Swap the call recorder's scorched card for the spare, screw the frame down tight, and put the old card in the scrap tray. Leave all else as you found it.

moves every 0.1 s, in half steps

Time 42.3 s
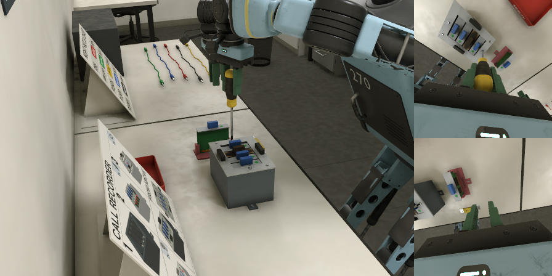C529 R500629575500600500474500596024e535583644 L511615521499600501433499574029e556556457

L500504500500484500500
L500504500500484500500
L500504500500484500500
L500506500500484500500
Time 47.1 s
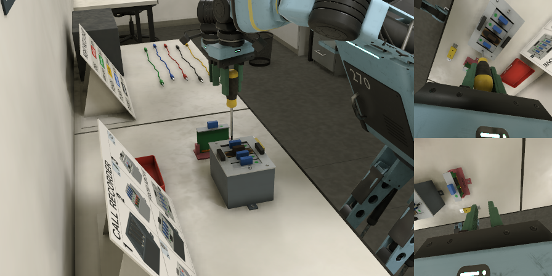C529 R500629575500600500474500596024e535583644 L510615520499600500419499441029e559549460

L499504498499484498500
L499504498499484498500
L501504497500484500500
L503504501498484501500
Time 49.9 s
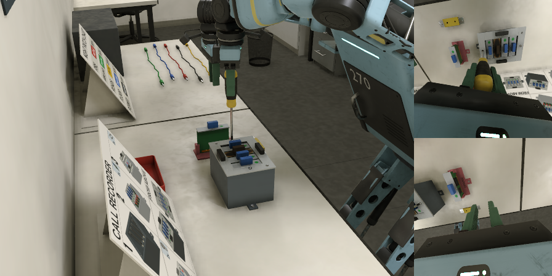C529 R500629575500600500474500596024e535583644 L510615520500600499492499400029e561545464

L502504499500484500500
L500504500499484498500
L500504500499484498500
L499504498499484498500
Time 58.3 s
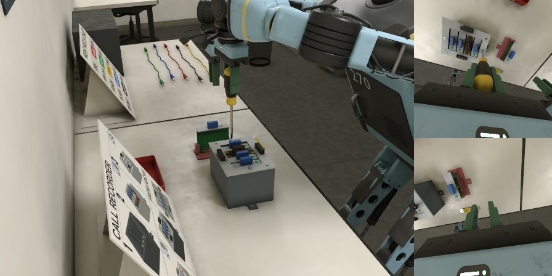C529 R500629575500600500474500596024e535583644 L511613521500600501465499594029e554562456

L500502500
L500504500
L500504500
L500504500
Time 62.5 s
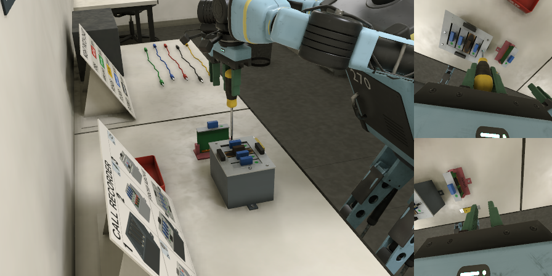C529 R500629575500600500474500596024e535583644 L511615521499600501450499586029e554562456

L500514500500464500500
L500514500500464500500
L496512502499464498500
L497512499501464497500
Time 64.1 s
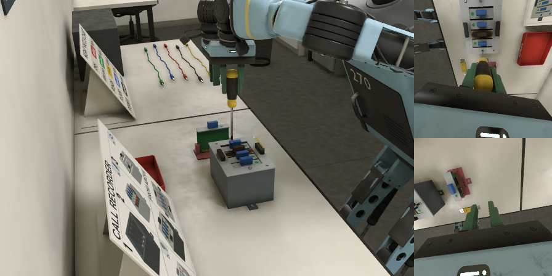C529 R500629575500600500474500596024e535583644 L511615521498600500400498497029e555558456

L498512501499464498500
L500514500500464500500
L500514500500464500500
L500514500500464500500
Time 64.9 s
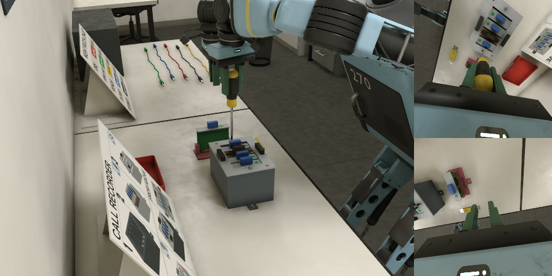C529 R500629575500600500474500596024e535583644 L511615520498600500414499449029e556556457

L500512500500464500500
L498514501499464498500
L498514501499464498500
L502514499500464500500
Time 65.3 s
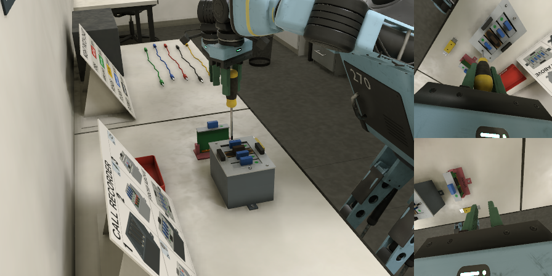C529 R500629575500600500474500596024e535583644 L510615520499600500431499428029e556555458

L502514499500464500500
L502512499500466500500
L498512501499466498500
L498514501499464498500
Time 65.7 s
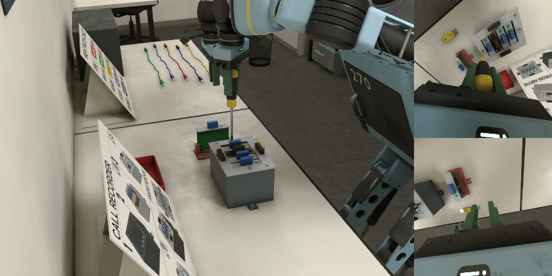C529 R500629575500600500474500596024e535583644 L510615520499600500456499410029e557553459

L502514499500464500500
L502514499500464500500
L502512499500464500500
L498514501499466498500
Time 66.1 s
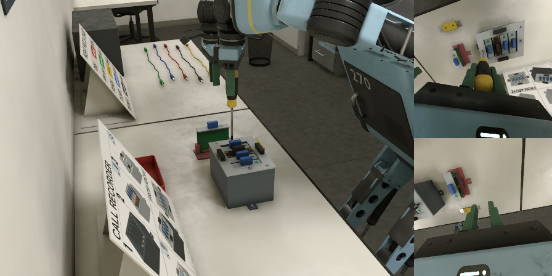C529 R500629575500600500474500596024e535583644 L511615520499600499481499402029e558552459

L498514501499464498500
L502514499500464500500
L502514499500464500500
L502512499500464500500
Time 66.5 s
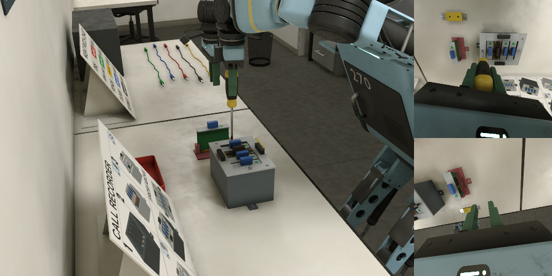C529 R500629575500600500474500596024e535583644 L511615520499600499508500400029e558550460

L500514500499466498500
L500514500499466498500
L500514500499464498500
L502512499500464500500
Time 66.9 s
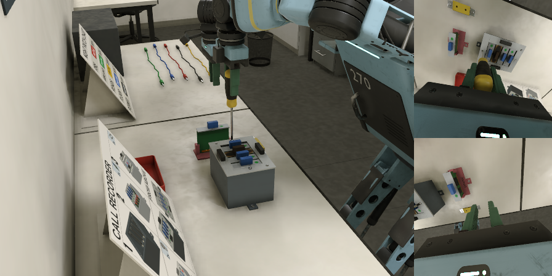C529 R500629575500600500474500596024e535583644 L511615520499600499531500405029e559549461

L502514499500464500500
L500514500499464498500
L500514500499464498500
L500514500499466498500
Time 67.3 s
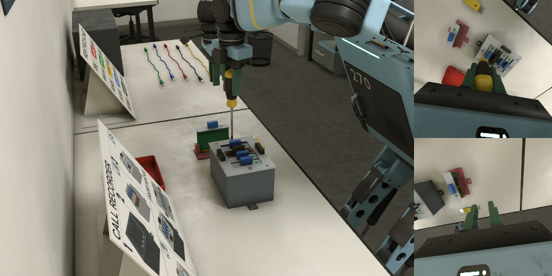C529 R500629575500600500474500596024e535583644 L511615520499600499555500417029e560548462

L500514500499466498500
L500512500499464498500
L502514499500464500500
L502514499500464500500
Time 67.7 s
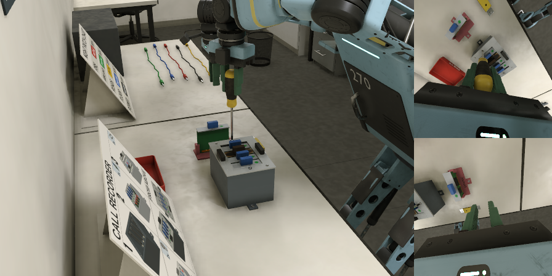C529 R500629575500600500474500596024e535583644 L511615520500600500575500434029e560546463

L500514500499464498500
L500512500499464498500
L500514500499464498500
L502514499500464500500
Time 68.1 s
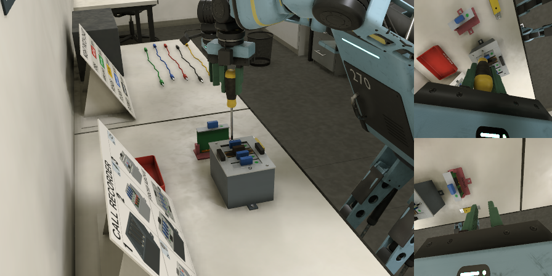C529 R500629575500600500474500596024e535583644 L511615520500600500592500460029e561545464

L502514499500464500500
L500514500499464498500
L500514500499466498500
L500514500499466498500
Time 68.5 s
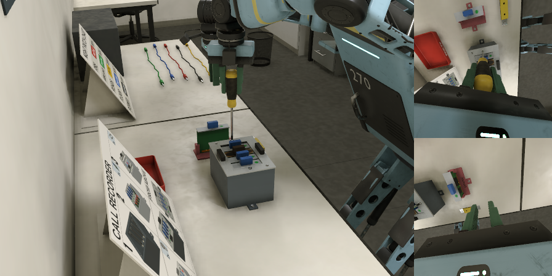C529 R500629575500600500474500596024e535583644 L511615520500600500599500485029e562543465

L500512500499464498500
L500514500499464498500
L502514499500464500500
L502514499500464500500
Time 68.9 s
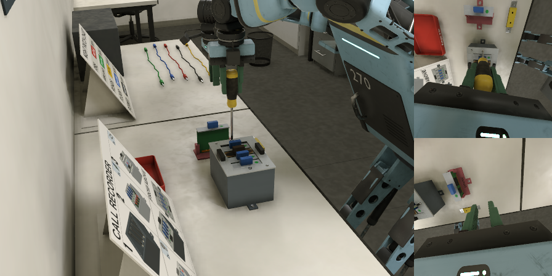C529 R500629575500600500474500596024e535583644 L511614520500600500599500512029e563542466

L500508500499474498500
L500500500499492498500
L500498500499504498500
L502498499500508500500
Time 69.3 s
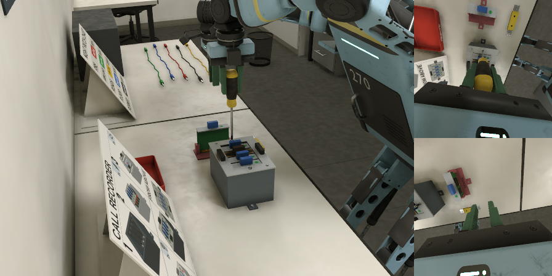C529 R500629575500600500474500596024e535583644 L511614520501600500598499518029e563541467

L503498501498508501500
L503496501
L501494502
hold
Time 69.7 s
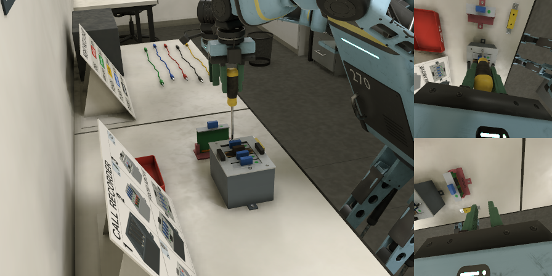C529 R500629575500600500474500596024e535583644 L512613520500600499599500515029e563541467

L500496500
hold
hold
hold
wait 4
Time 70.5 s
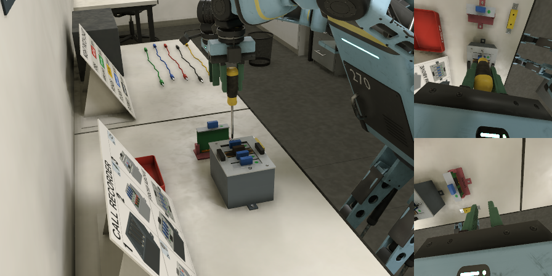C529 R500629575500600500474500596024e535583644 L512613520500600499599500515029e563541467

L500500500500518500500
L502500499500552500500
L501500497500578500500
L499500498500588500500
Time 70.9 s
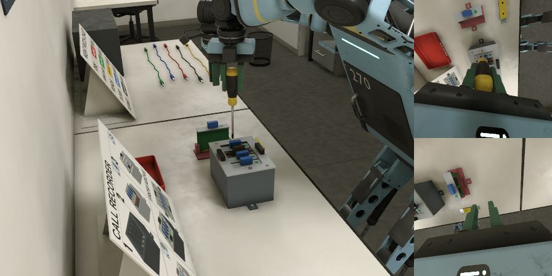C529 R500629575500600500474500596024e535583644 L512613520500600499596500472029e562543465

L499500498500590500500
L500500500500590500500
L500500500500588500500
L500500500500588500500
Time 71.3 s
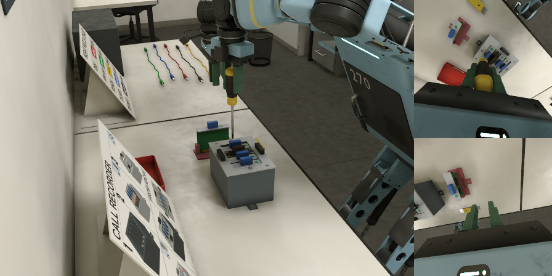C529 R500629575500600500474500596024e535583644 L511613520500600499556500417029e560548461

L500500500500588500500
L498500501500588500500e493514494
L498500501500590500500
L498498501500588500500
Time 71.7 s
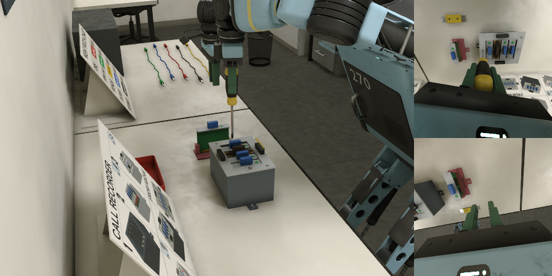C529 R500629575500600500474500596024e535583644 L511613520499600500492499400029e558551459

L500500500500588500500
L500500500500590500500
L500500500500590500500
L500500500500588500500
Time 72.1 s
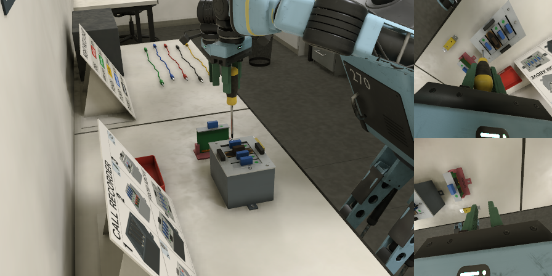C529 R500629575500600500474500596024e535583644 L511613520499600500437499422029e556556457

L500502500500588500500e496512495
L500500500500590500500
L501498502500590500500
L502500499500588500500
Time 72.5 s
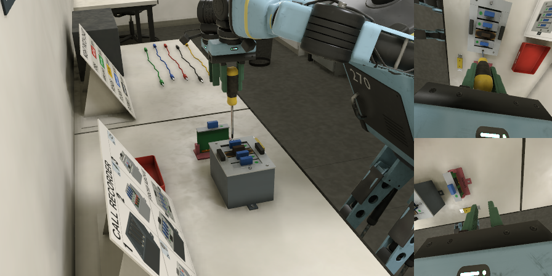C529 R500629575500600500474500596024e535582644 L511613520499600500402499480029e555559456

L500500500500588500500
L500500500500588500500
L500500500500590500500
L502500499500590500500
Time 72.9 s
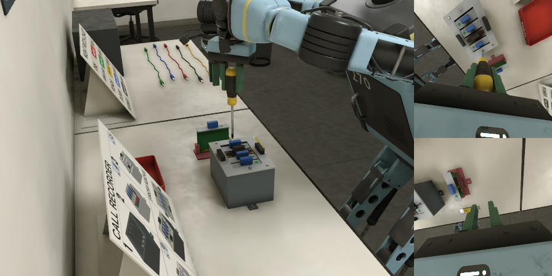C529 R500629575500600500474500596024e535582644 L511613520500600501415499553029e554563455

L500500500500588500500e499506498
L500500500500588500500
L500500500500588500500
L500500500500590500500
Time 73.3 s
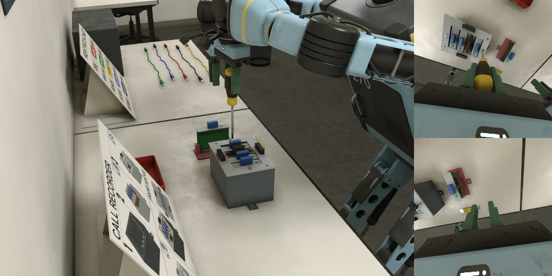C529 R500629575500600500474500596024e535582644 L511613520500600501468499595029e553565455

L501498502498572501500
L501500502500536500500
L501500502500510500500
hold
hold
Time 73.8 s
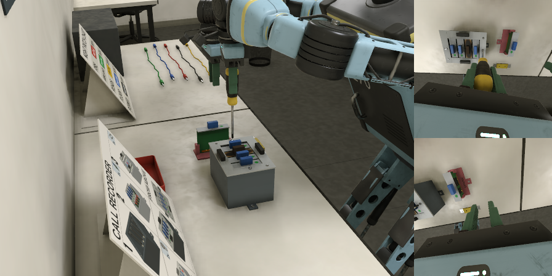C529 R500629575500600500474500596024e535582644 L512613521500600501492499600029e553567455

hold
hold
L498500501
hold
L498500501
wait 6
L500500500
L500502500
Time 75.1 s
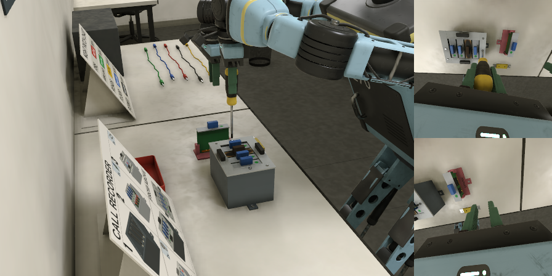C529 R500629575500600500474500596024e535582644 L511613521500600501492499600029e553567456

L500504500
L500506500
L499506498
L499506498
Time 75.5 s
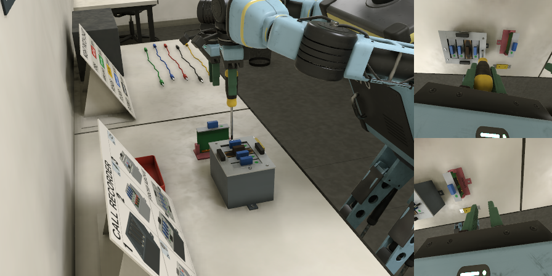C529 R500629575500600500474500596024e535582644 L511614521500600501492499600029e553567456

L500506500
L500506500
hold
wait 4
L498508501
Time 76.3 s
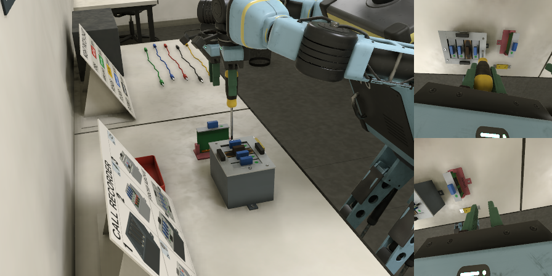C529 R500629575500600500474500596024e535582644 L511614521500600501492499600029e553568455

L498510501
L500512500
L500512500500490500500
L500512500500468500500
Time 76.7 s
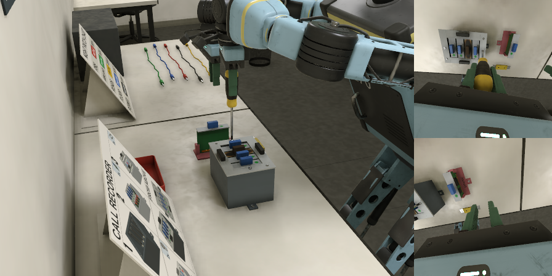C529 R500629575500600500474500596024e535582644 L511614521500600501486499599029e553567455

L500514500500450500500
L498514501500442500500
L498512501500442500500
L500512500500442500500
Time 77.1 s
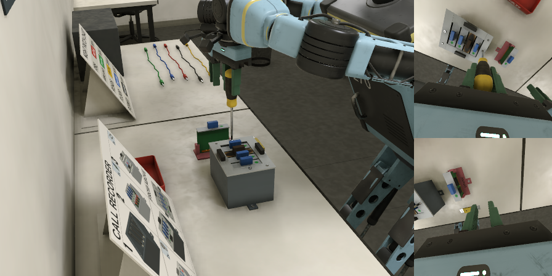C529 R500629575500600500474500596024e535582644 L511614521500600501451499587029e553566456

L500512500500442500500
L498512496502444499500
L498514496502442499500
L500514500500442500500
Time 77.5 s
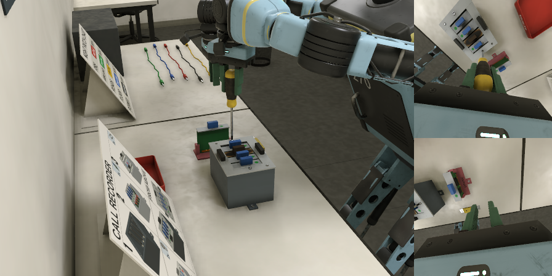C529 R500629575500600500474500596024e535582644 L511614520499600502418498558029e553565455

L499514503497444499500
L499512503497442499500
L500512500500442500500
L500514500500442500500
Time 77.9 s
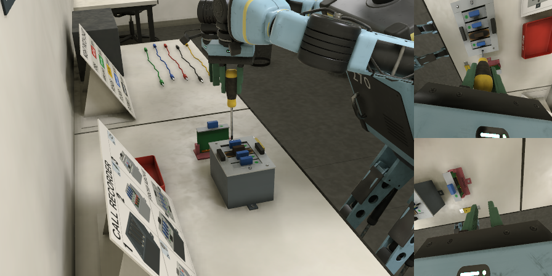C529 R500629575500600500474500596024e535582644 L511614521499600501401499513029e554564456

L500514500500442500500
L500514500500442500500
L499514498500444500500
L500512500500442500500
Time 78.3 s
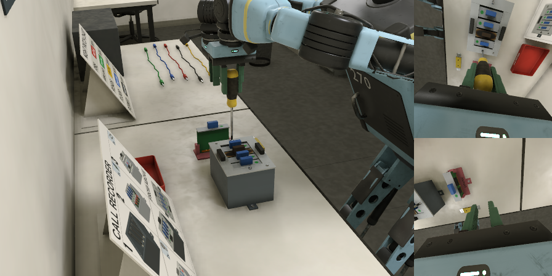C529 R500629575500600500474500596024e535582644 L511614520498600500404499470029e554562456

L500512500500442500500
L497514499499442498500
L497514499499442498500
L501514497500442500500
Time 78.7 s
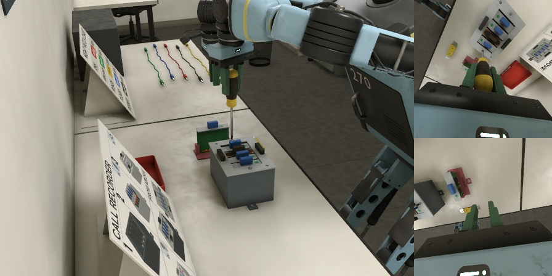C529 R500629575500600500474500596024e535582644 L510614520499600500423499437029e554561456

L501514497500442500500
L502512499500442500500
L497514499499442498500
L498514501499444498500
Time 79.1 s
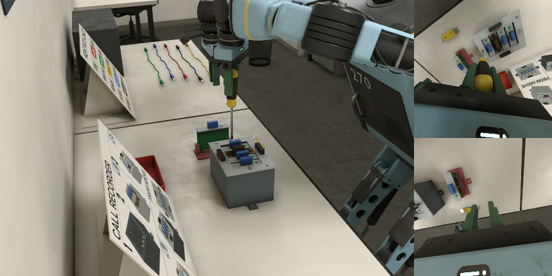C529 R500629575500600500474500596024e535582644 L511614520499600500457500410029e555559456

L497514499499444498500
L503514501498442501500
L503514501498442501500
L497514499499442498500
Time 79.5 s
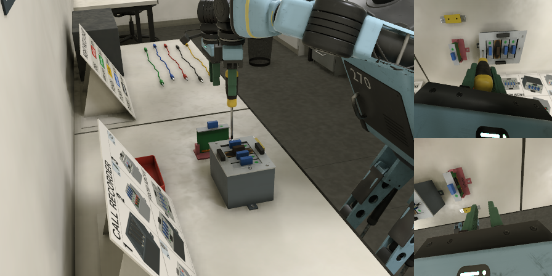C529 R500629575500600500474500596024e535582644 L511614520499600500504500400029e556557457

L498514501499442498500
L502514499500444500500
L501514497500444500500
L498514501499442498500
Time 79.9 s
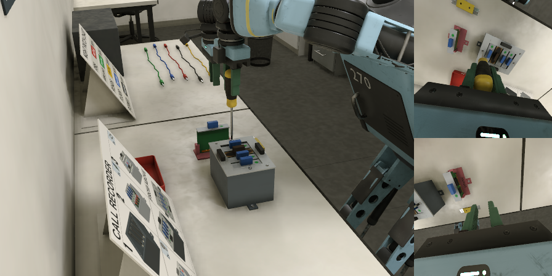C529 R500629575500600500474500596024e535582644 L511614520499600500545500411029e556555458

L500514500499442498500
L503514501498442501500
L502514499500442500500
L498514501499444498500
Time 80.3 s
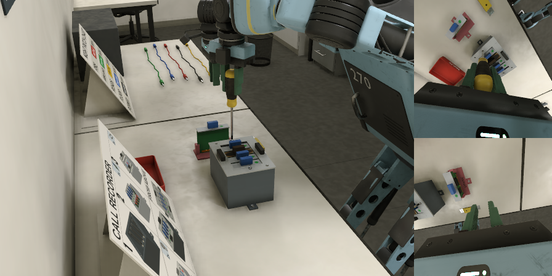C529 R500629575500600500474500596024e535582644 L511614520499600500579500439029e557553459

L498514501499444498500
L498514501499442498500
L502514499500442500500
L502514499500442500500
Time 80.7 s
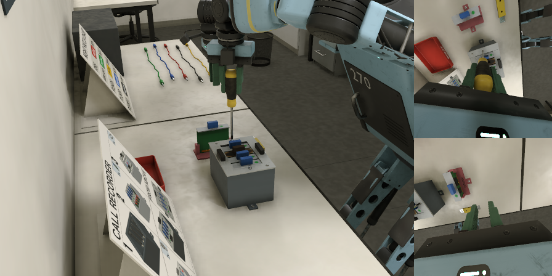C529 R500629575500600500474500596024e535582644 L511614520500600500597500478029e558551460

L502514499500444500500
L500514500499444498500
L500508500499454498500
L500500500499480498500
